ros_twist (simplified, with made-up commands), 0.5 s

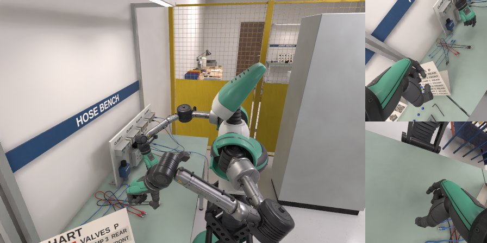R 468 -31 107, 23 -20 -95, -85 43 -30, 49, tips 15 3 124, 15 90 125, 6 44 74, -10 40 66, -21 39 60. L 290 483 380, 0 0 -100, -91 42 0, 10, tips 17 -29 107, 18 -65 108, 6 -44 74, -10 -40 66, -21 -39 60. Base. Camera 77 950 886, 18 -90 -40, -98 -20 -1

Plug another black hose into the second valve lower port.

right_twist: {linear: {x: -0.054, y: 0.208, z: -0.038}, angular: {x: 0.16, y: 0.26, z: -0.97}}
right_gripper: {position: 0.049}
right_thumb: {thumb_x: 0.000, thumb_y: 0.000, thumb_z: 0.000}
right_index: {index_x: 0.000, index_y: 0.000, index_z: 0.000}
right_middle: {middle_x: 0.000, middle_y: 0.000, middle_z: 0.000}
right_ring: {ring_x: 0.000, ring_y: 0.000, ring_z: 0.000}
right_little: {little_x: 0.000, little_y: 0.000, little_z: 0.000}
left_twist: {linear: {x: 0.000, y: 0.000, z: 0.000}, angular: {x: 0.00, y: 0.00, z: 0.00}}
left_gripper: {position: 0.010}
left_thumb: {thumb_x: 0.000, thumb_y: 0.000, thumb_z: 0.000}
left_index: {index_x: 0.000, index_y: 0.000, index_z: 0.000}
left_middle: {middle_x: 0.000, middle_y: 0.000, middle_z: 0.000}
left_ring: {ring_x: 0.000, ring_y: 0.000, ring_z: 0.000}
left_little: {little_x: 0.000, little_y: 0.000, little_z: 0.000}
cmd_vel: {linear: {x: 0.000, y: 0.000}, angular: {z: 0.000}}
